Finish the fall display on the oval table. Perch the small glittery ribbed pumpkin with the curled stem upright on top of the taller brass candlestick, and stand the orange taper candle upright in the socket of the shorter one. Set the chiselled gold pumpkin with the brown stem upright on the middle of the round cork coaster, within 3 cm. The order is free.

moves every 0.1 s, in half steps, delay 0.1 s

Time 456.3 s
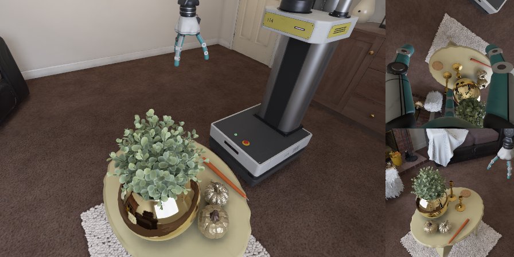C539 R498581463500600500556500417142t500418647i571541647m429541647e520519476

R500560500e500546500
R500560500e500546500
R500560500e500546500
R500560500e500546500
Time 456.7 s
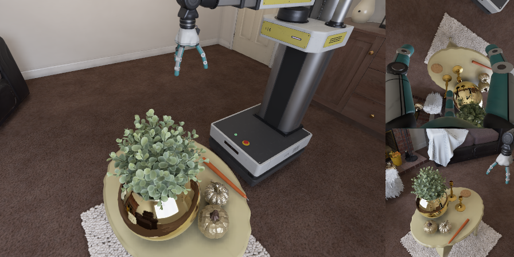C539 R498591463500600500556500417142t500418647i571541647m429541647e520529476

R500560500e500546500
R500560500e500546500
R500560500e500546500
R500560500e500546500
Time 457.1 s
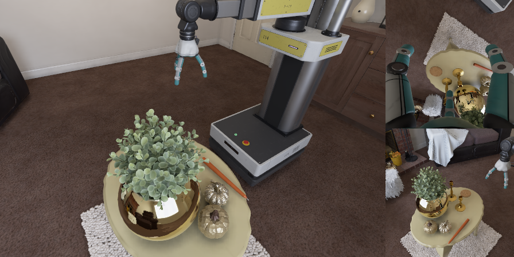C539 R498601463500600500556500417142t500418647i571541647m429541647e520539476

R500560500e500546500
R500558500e500546500
R500560500e500546500
R500558500e500546500
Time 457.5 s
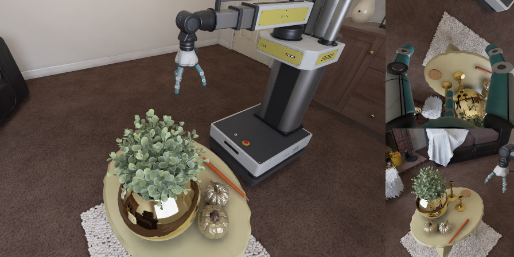C539 R498611463500600500556500417142t500418647i571541647m429541647e520549476

R500558500e500546500
R500560500e500546500
R500558500e500546500
R500560500e500546500
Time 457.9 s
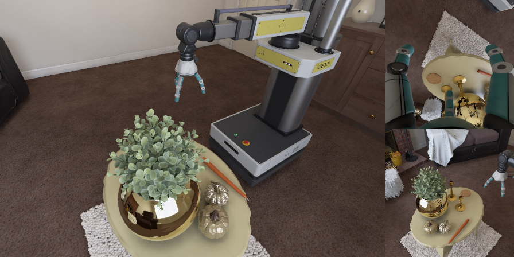C539 R498621463500600500556500417142t500418647i571541647m429541647e520559476

R500558500e500546500
R500558500e500546500
R500552500e500546500
R500544500e500544500
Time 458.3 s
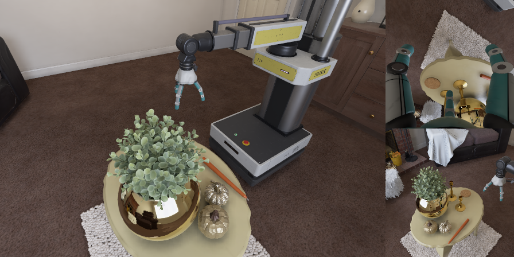C539 R498631463500600500556500417142t500418647i571541647m429541647e520569476

R500532500e500532500
R500518500e500518500
hold
hold
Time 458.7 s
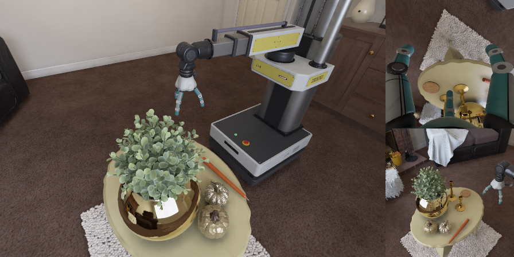C539 R498638463500600500556500417142t500418647i571541647m429541647e520576476

R500500500
hold
hold
R519500482501498502500t500501500i499500500m501500500
R540500459504498502500t500504500i496498500m504498500
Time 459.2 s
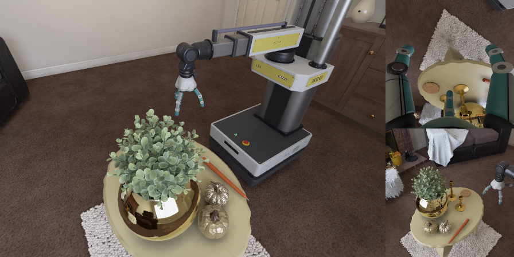C539 R498638463500600500556500417142t500418647i571541647m429541647e520577476

R559500435507496503500t500508500i493496500m507496500
R567500422508496504500t500505500i496498500m504498500
R571498410506494505500t500503500i497498500m503498500
R566498406505494507500t500502500i497498500m503498500
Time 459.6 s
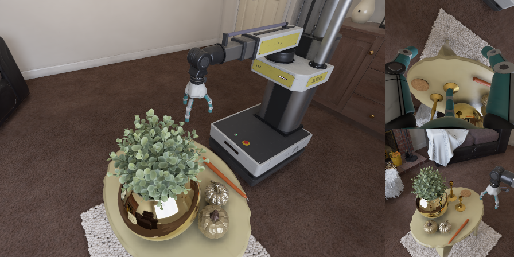C539 R511638449497600505558506419133t500425647i564537647m436537647e530577465

R558498402505496507500t500502500
R554498400505498507500t500503500
R546498396505498507500t500505501i493496501m507496501
R540498395505498507500t500499500i500500499m500500499
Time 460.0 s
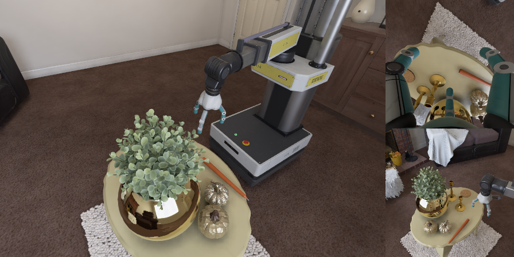C539 R523638429492599508560512421126t500429647i561535647m439535647e543576446

R534498390503500508500t500501500i498499500m502499500
R528498389503502510500t500499499i503502499m497502499
R523498388501504509500
R517496390501504509500
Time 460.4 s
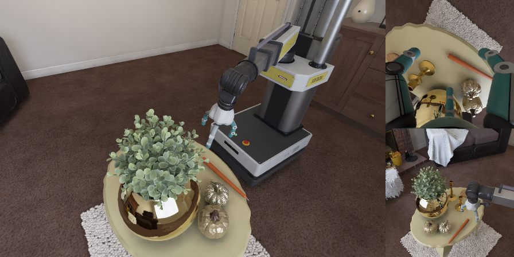C539 R529637407485598511558518421123t500430647i560535647m440535647e551577424

R513496387501504509500
R508496388501506509500
R505496386500508510500
R497496386500508510500
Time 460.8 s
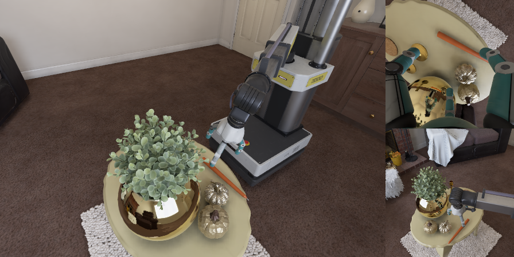C539 R532636384479597514554523419125t500429647i561535647m439535647e555577401

R495496386499510508500
R491496388499510508500
R487494389497510510500
R484494388498510511500
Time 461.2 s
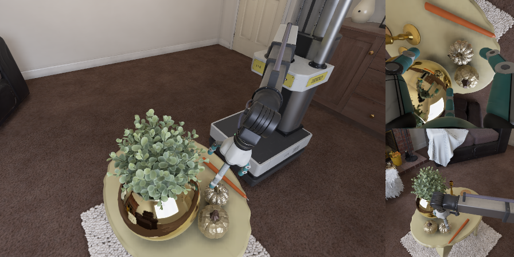C539 R531635360474595515547526415125t500429647i561535647m439535647e556577378

R481494398497512510500
R484496408499510508500
R484496430497508507500
R489498447498506504500
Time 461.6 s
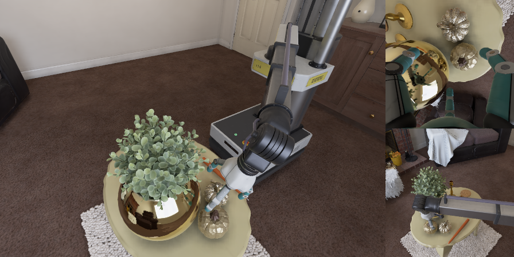C539 R527634340469594516538528412125t500429647i561535647m439535647e555576356

R492498471
R496498488
hold
hold
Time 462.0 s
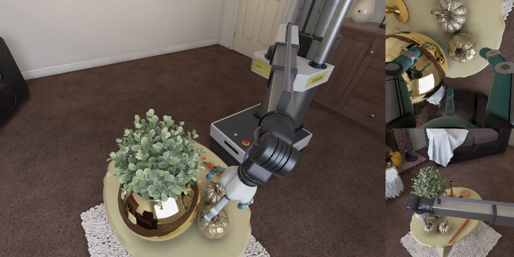C539 R526634335468593516536527411125t500429647i561535647m439535647e554577349

hold
R500504500
R500514500e502516499
R500530500e502530499
R500544500e500542500
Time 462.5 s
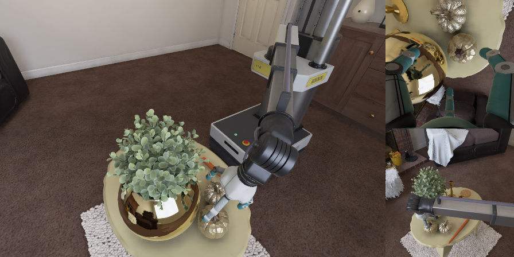C539 R526635335468594516536527411125t500429647i561535647m439535647e554577349

R500556500e497548502
R500560500e494548502
R500560500e497546502
R500558500e498546501
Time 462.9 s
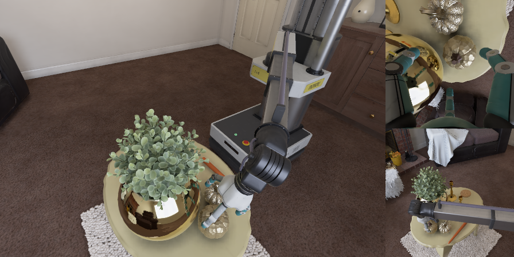C539 R526645335469594515537526411125t500429647i561535647m439535647e553587349

R500556500e500546500
R500558500e500546500
R500556500e500546500
R498554501e502546499
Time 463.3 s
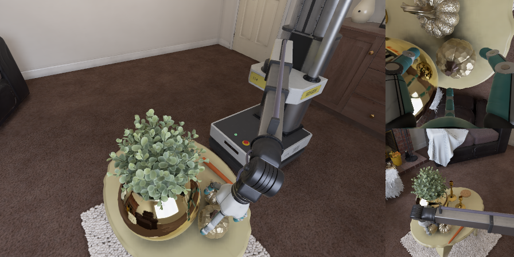C539 R526655335470594515537526411125t500429647i561535647m439535647e553597349

R500546500e505546497
R500532500e506534498
hold
hold
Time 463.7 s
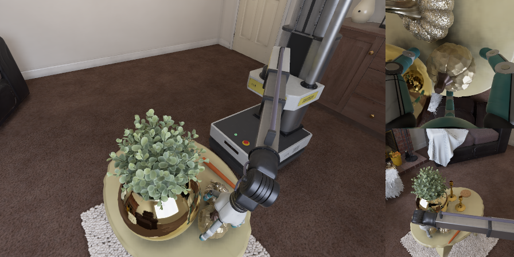C539 R526664335468594516536527411125t500429647i561535647m439535647e554606349

hold
hold
Rt500503500i499499500m501499500
Rt500506500i496498500m504498500
Rt500509500i493496500m507496500
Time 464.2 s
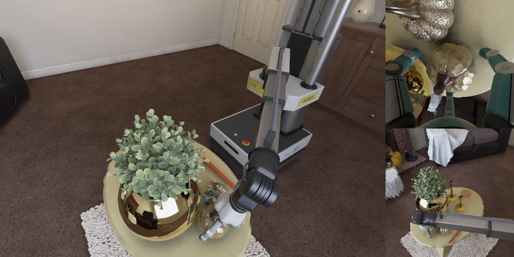C539 R526664335468594516536527411123t500431647i560535647m440535647e554606349

Rt500510500i492495500m508495500
Rt500508500i491495500m509495500
Rt500505500i491494500m509494500
Rt500504500i490494500m500500501
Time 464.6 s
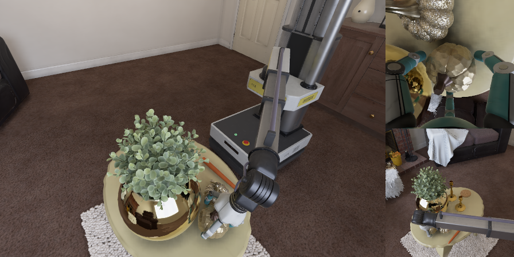C539 R526664335468594516536527411101t500442647i551529646m449530646e554606349

Rt500500501i499500500m501500500
Rt500499500i494497500m508496500
Rt500504500i489494500m516492499
Rt500508500i484492499m518491499
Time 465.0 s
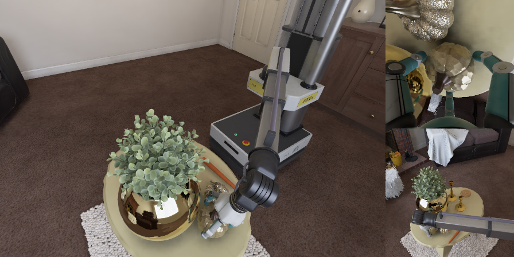C539 R526664335468593516536527411100t500441647i550528646m449528647e554606349

Rm516492499
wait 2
R500498500
R500492500
R500484500e502486499
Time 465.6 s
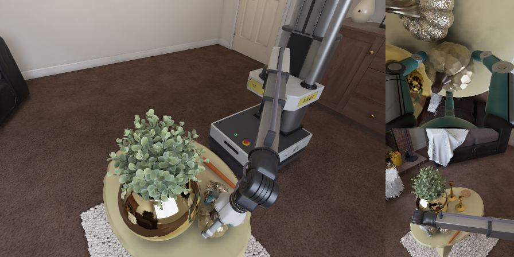C539 R526663335468593516536527411098t500442647i550527646m450527646e554606349

R500484500e502486499
hold
R500498500
hold
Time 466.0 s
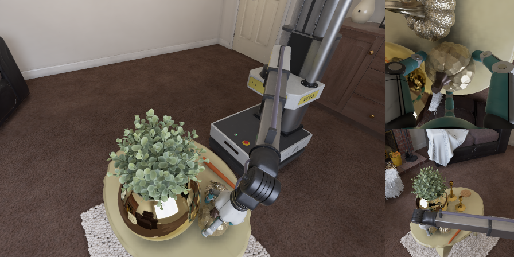C539 R526661335468594516536527411098t500442647i550527646m450527646e554604349

hold
R511498495
R519498492
R517498493
hold
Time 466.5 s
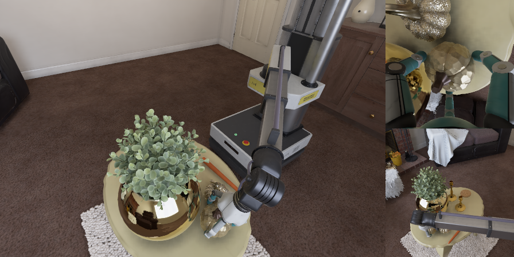C539 R528661333468594516536527411098t500442647i550527646m450527646e555603348

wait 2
R500496500
R500484500e502486499
R500468500e502470499
R500452500e503458498
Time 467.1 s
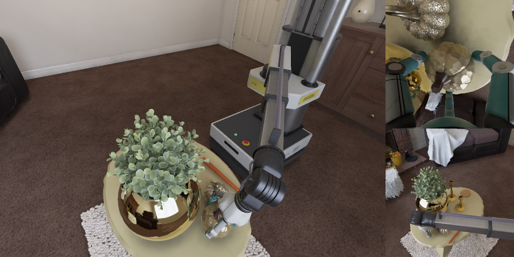C539 R529660333468594516536527411098t500442647i550527646m450527646e556602348

R500440500e508454497
R500436500500500500500i484495499m515491499e509452496
R500440500e506454498
R500440500e504454499
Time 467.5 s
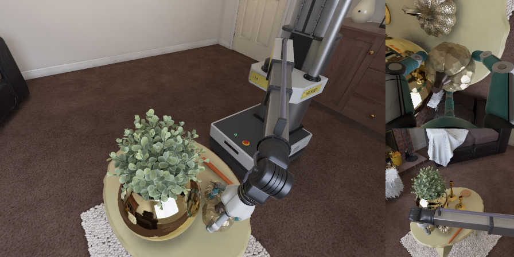C539 R529650333467593517536529411098t500442647i549527646m450527646e557593347

R500440500e503454500
R500444500e501454502
R501452502e495454503
R501468502m516493499e495466503
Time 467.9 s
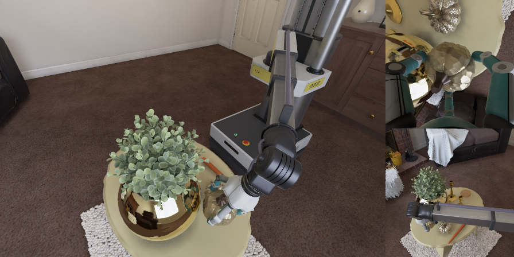C539 R529640333467593517536529411098t500442647i549527646m450526646e557583347

R500486500e498486501
Re500502500
hold
Ri485493499
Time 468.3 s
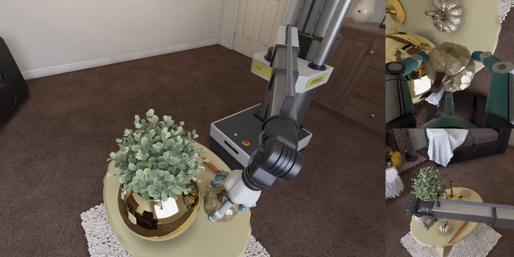C539 R529636333468593516536527411098t500442647i549527646m450527646e556579347

hold
R505500514
R514500540500498500500
R523500567500496500500
R528500588500494500500
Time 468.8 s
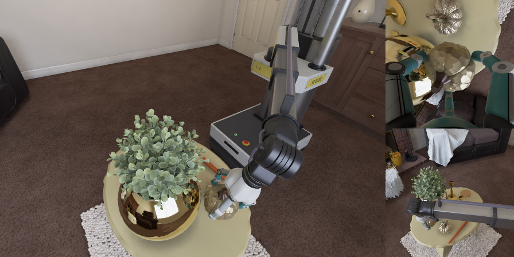C539 R530636336468593516537527411098t500442647i549527646m450527646e557579351

R531500601500494500500
R528500605500494500500
R525500607500494500500
R521500608500494500500
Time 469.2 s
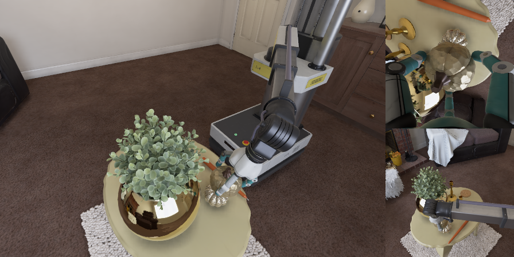C539 R535636356468594514540527413098t500442647i549527646m450527646e564579371

R516500609500494500500
R511500608502494499500
R504500608502496499500
R496500608
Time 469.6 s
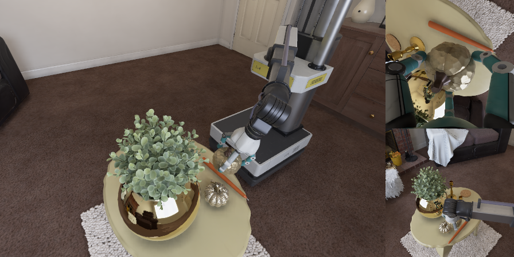C539 R539636378467594512544527415098t500442647i549527646m450527646e568579394

R485500609500498500500
R474500605
R461500600500500500500
R448500592500504500500
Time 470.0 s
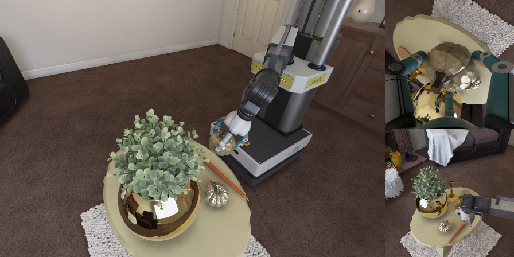C539 R536636400467594512546527415098t500442647i549527646m450527646e567579416

R435500584500506500500
R422500573501506502500
R410500560501506502500
R403498547501506502500
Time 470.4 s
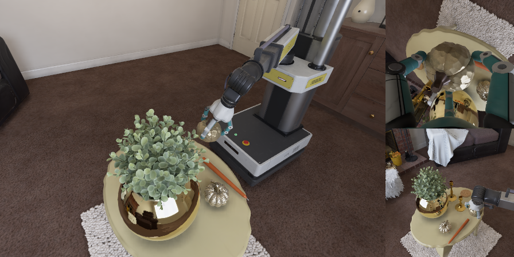C539 R523637418468594513543526414098t500442647i549527646m450527646e556579431

R397498535500506500500
R393498525501506502500
R390500515501506502500
R393498508501506502500
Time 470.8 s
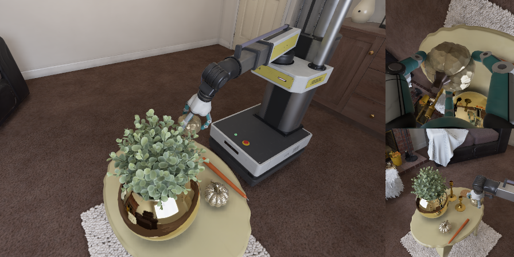C539 R502637426468594514540526412098t500442647i549527646m450527646e537579436

R392498501
R393498495501502502500
R394500490501502502500i485493500m516494500
R392498486
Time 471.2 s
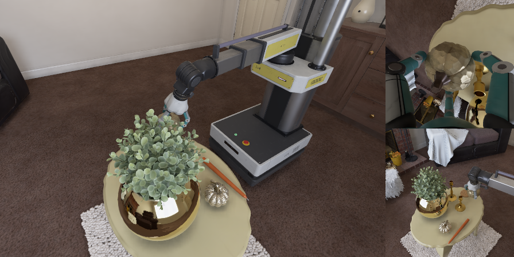C539 R479636426469594515537527411098t500442647i549527646m450527646e517579434

R396498486
R405498484
R424500483
R442500487
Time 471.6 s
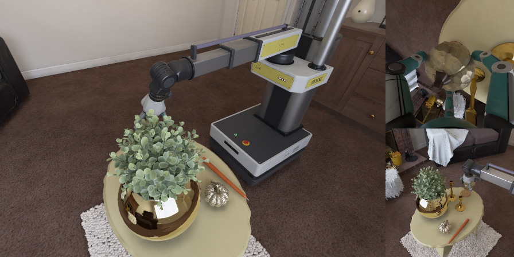C539 R458636423469594516536527411098t500442647i550526647m450527647e497579430

R463498492
R480500497
hold
hold
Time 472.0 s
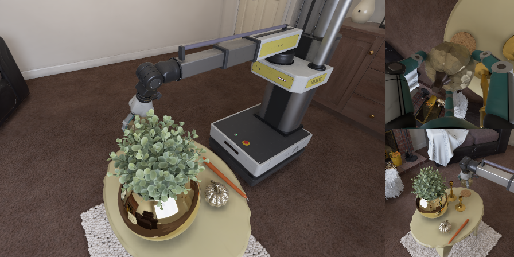C539 R449636421468593516536528411098t500442647i550526647m450527647e488579427

R500498500
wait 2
R500502500
R500514500e503516500
R500530500i484494499m515492499e503532500
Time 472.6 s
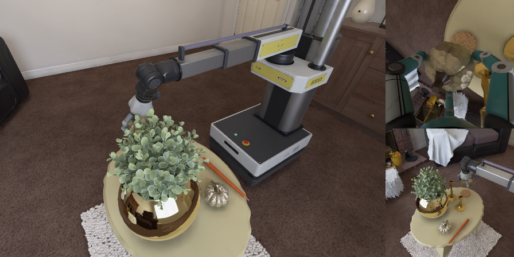C539 R449636421468593516536528411098t500442647i550526647m450527647e488579427

R500546500e500542500
R500556500e497546502
R500560500e497548502
R500558500e498546501
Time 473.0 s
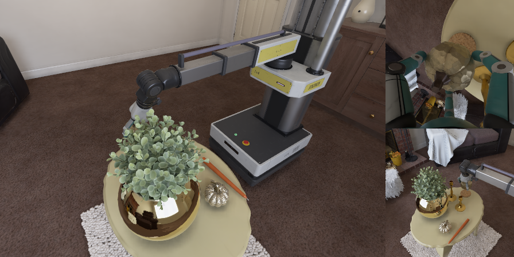C539 R449644421469594516536527411098t500442647i549527647m450527647e488587427

R500554500e501546502
R500556500e501546502
R502556499e501546502
R502552499e503546500
